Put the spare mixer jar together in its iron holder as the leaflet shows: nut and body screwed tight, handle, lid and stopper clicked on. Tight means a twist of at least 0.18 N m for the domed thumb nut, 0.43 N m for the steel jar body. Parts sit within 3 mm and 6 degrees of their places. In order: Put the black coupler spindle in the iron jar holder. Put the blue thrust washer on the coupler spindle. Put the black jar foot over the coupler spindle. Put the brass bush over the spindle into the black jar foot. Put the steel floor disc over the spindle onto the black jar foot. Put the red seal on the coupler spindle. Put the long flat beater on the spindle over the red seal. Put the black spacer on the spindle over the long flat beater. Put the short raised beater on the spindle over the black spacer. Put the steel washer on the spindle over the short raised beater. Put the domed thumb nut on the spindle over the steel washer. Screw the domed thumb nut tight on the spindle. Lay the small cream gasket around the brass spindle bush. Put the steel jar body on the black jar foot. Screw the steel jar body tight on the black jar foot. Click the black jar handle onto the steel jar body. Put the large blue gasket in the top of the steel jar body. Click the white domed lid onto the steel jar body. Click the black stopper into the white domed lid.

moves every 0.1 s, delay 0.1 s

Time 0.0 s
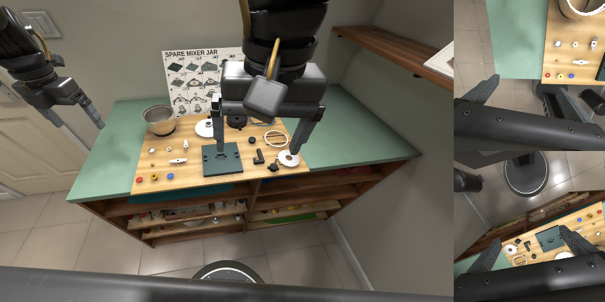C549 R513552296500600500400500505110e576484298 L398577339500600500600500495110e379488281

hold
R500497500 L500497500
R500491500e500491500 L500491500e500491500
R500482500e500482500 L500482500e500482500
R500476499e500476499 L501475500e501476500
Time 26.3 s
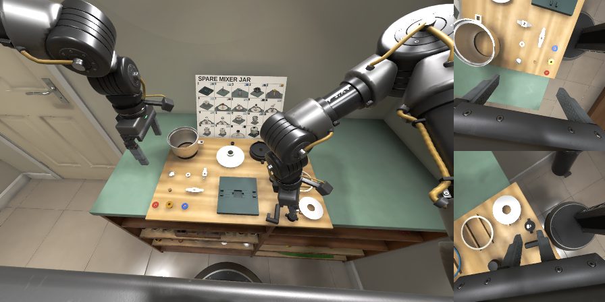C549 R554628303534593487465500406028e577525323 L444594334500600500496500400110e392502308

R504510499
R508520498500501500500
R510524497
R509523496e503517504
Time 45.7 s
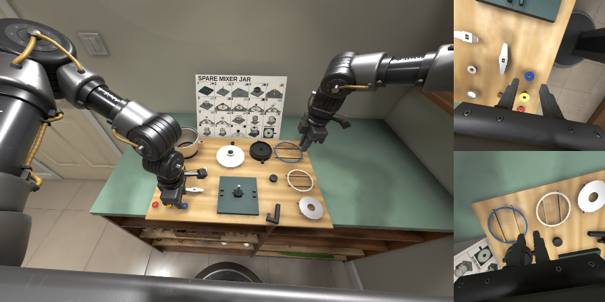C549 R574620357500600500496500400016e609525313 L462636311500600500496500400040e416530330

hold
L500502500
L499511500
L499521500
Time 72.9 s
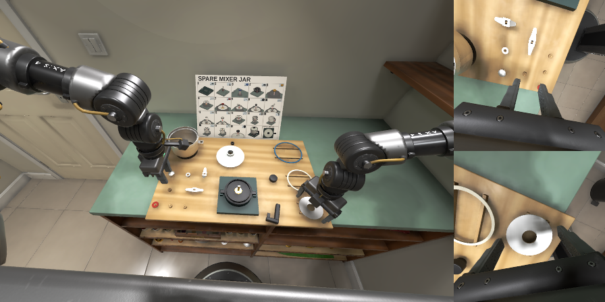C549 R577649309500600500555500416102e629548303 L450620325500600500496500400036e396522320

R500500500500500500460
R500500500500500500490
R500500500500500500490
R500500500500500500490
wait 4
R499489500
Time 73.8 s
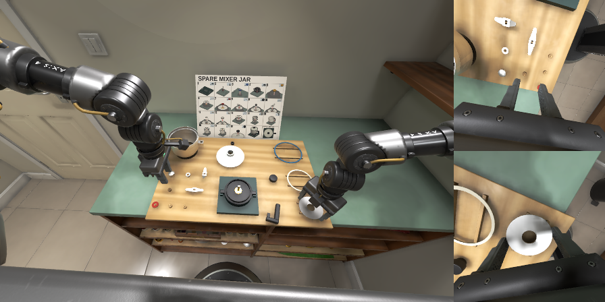C549 R577649309500600500555500416083e629549303 L450620325500600500496500400036e396522320

R496479501
R484472503
R471470505
R458471508
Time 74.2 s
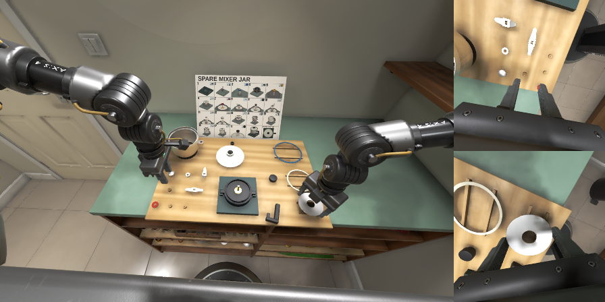C549 R573640310500600500555500416083e627543304 L450620325500600500496500400036e396522321

R449474511
R444478511e446479528
R443481511e444479524 L500500500
R443484510
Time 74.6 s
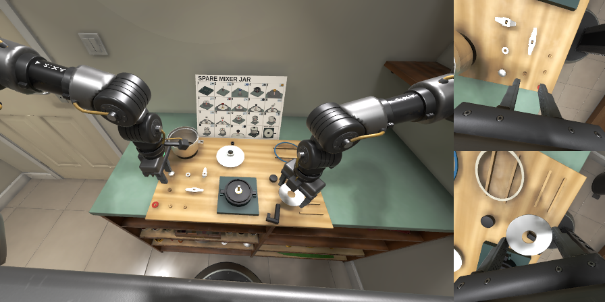C549 R552630314500600500555500416083e609534315 L450620325500600500496500400036e396522320

R442486511
R443490511
R443493512
R446499510
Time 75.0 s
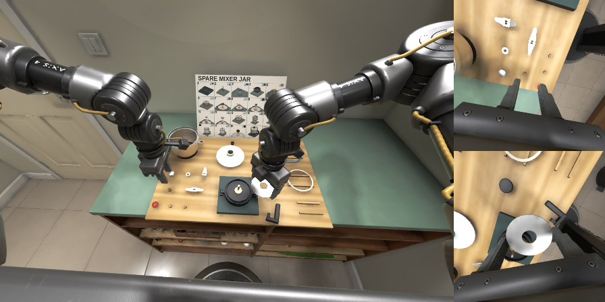C549 R528624319500600500555499416083e586529322 L450620325500600500496500400036e396522320

R453506509e452505505
R469516506500500500500
R484523503
R496523501
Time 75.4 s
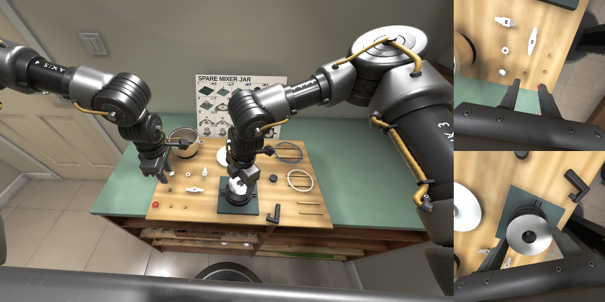C549 R512629322501600499555499416083e567531325 L450620325500600500496500400036e397522320

R501520500
R501511500
R500504499
hold
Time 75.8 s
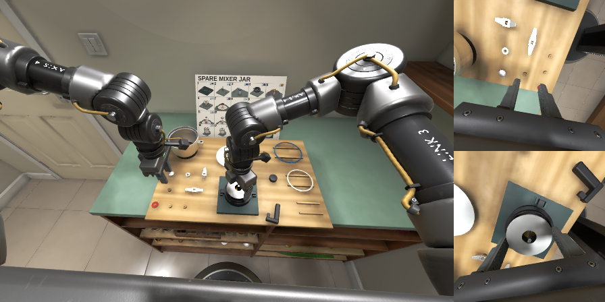C549 R511635322500600499555499416083e564538326 L450620325500600500496500400036e396522320

hold
hold
R501503501
R501507501500500501500
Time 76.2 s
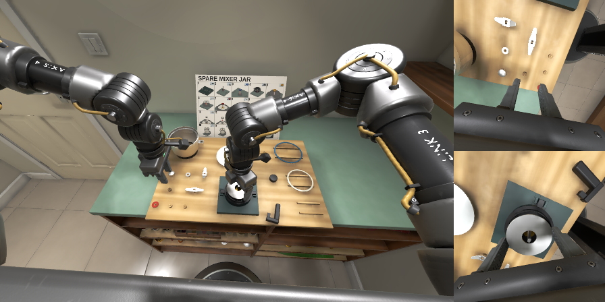C549 R511635322500600499555499416083e565538326 L450620325500600500496500400036e396522320

R500507500
R500505500
R500503500
hold
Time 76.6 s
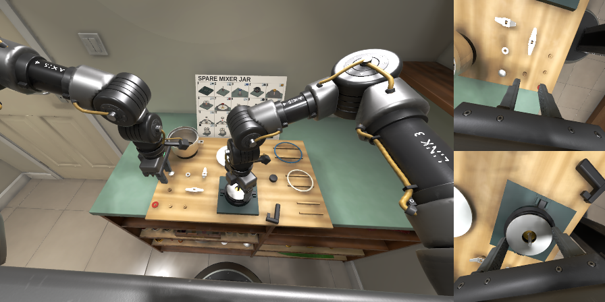C549 R511638322500600499555500416083e565540326 L450620325500600500496500400036e396522320

hold
hold
R500500499500500500514
R500500499500500500513
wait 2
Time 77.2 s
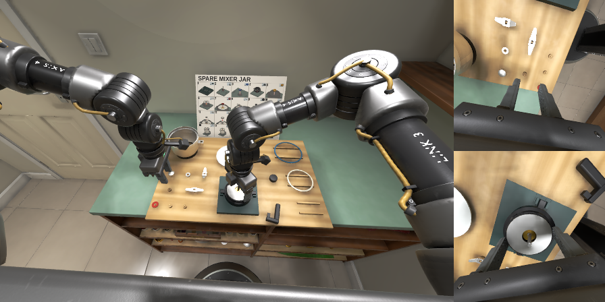C549 R511638322500600499555500416093e565541326 L450620325500600500496500400036e396522320

R501494500
R501484500
R504474501501501500500
R511468503500503500500
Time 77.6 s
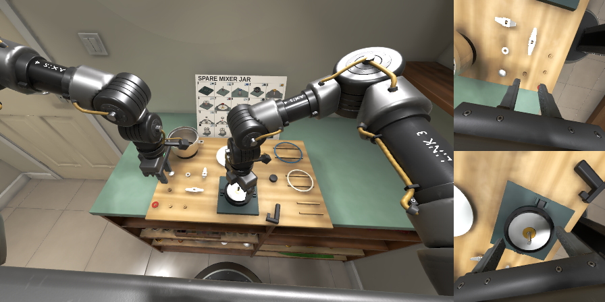C549 R511634322500600500555500416096e566536326 L450620325500600500496500400036e396522320

R524468506500507500500
R540474511500512500500e541478492
R552480514500515500500e551482489
R558485515499516500500e555488486
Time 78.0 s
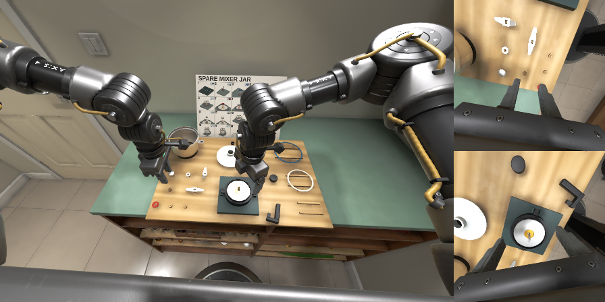C549 R523623325500600500544501410096e583528323 L450620325500600500496500400036e397522320

R559489514499517500500 L497503497500500500504
R558492515500517499500 L490507492
R557495515500517499500 L482514485
R556497514500516500500 L475519480
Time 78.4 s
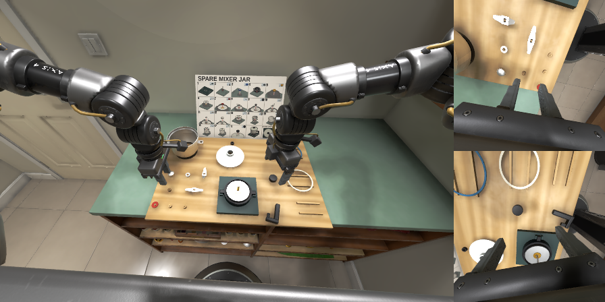C549 R547618332500600500521500402096e604526315 L447622323500600500496500400040e392525319

R552500513500515500500e539500479 L473523478
R546502512500513499500e529501483 L475524479
R536504510500510499500 L480522483
R523507506500507499500 L487519489e490513497
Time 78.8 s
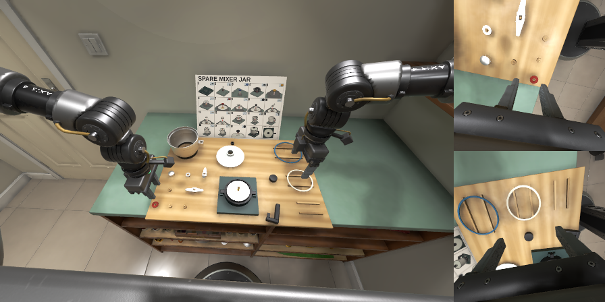C549 R566618337499600500502500400096e616527309 L438630315500600500496500400040e385531317

R513507504500504499500 L493513494
R506504502500502500500
hold
hold
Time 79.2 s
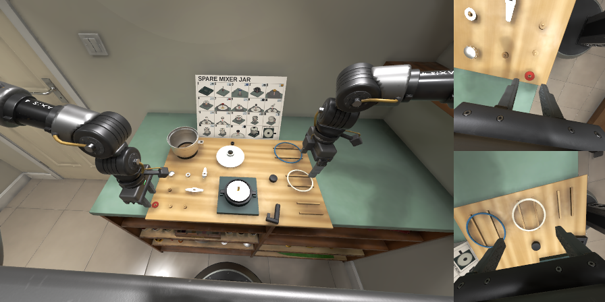C549 R573621338500600499495499400096e620529307 L434636312500600500496500400040e382536316

hold
hold
hold
L500511500
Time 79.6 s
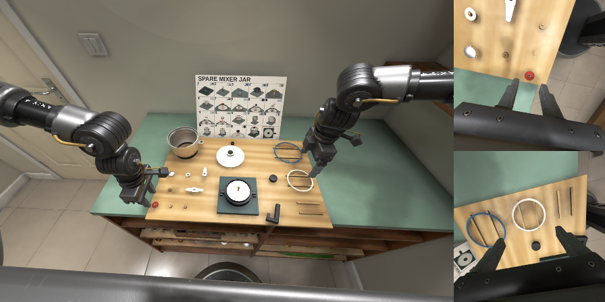C549 R573621338500600500495500400096e620529307 L434636312500600500496500400040e383535316

L500522500
L500527499e500528504
L500525500e496529501
L500519500e497524500
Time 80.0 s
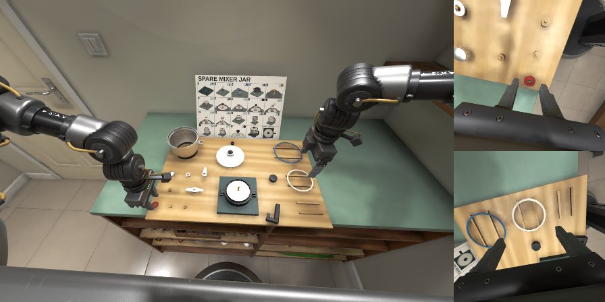C549 R573621338500600500495500400096e620529307 L434645312500600500496500400040e383542317

L500511500
L500505499
hold
hold
